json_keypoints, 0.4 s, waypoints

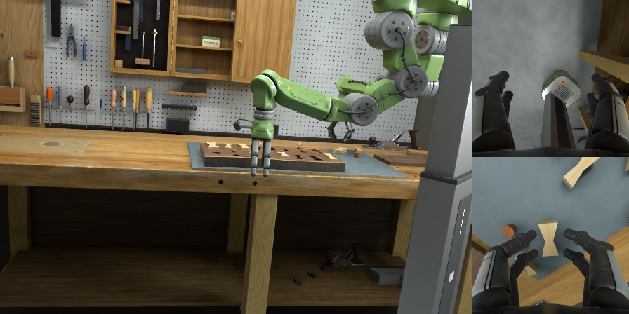R 536 -431 960, -1 0 -100, 98 17 -1, 42, tips 18 -29 147, 18 29 147, -18 29 146, -18 -29 146. L 311 479 983, 0 0 -100, 65 -76 0, 126, tips 18 74 147, 18 -74 147, -18 -74 147, -18 74 147. Base. Camera -543 1576 1315, 64 -74 -22, -74 -67 8
{"right": {"points": [536.8, -430.3, 1079.6, 505.7, -435.9, 959.8, 566.4, -425.3, 959.4], "thumb": [18.4, -28.8, 146.6], "index": [18.4, 28.9, 146.7], "middle": [-18.4, 29.1, 146.4], "ring": [-18.4, -29.0, 146.2]}, "left": {"points": [311.2, 478.8, 1102.9, 358.4, 423.5, 982.7, 262.9, 534.1, 983.1], "thumb": [18.4, 74.0, 146.6], "index": [18.4, -74.1, 146.5], "middle": [-18.4, -74.1, 146.5], "ring": [-18.4, 74.1, 146.5]}, "base": [0.0, 0.0, 0.000]}

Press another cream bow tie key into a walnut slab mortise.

{"right": {"points": [538.6, -454.5, 1069.6, 507.9, -462.4, 949.9, 567.8, -449.2, 949.4], "thumb": [18.3, -29.2, 146.6], "index": [18.4, 28.3, 146.0], "middle": [-18.4, 28.6, 147.0], "ring": [-18.4, -28.4, 146.9]}, "left": {"points": [311.1, 478.7, 1102.9, 358.3, 423.3, 982.8, 262.8, 533.8, 983.0]}, "base": [0.0, 0.1, 0.000]}
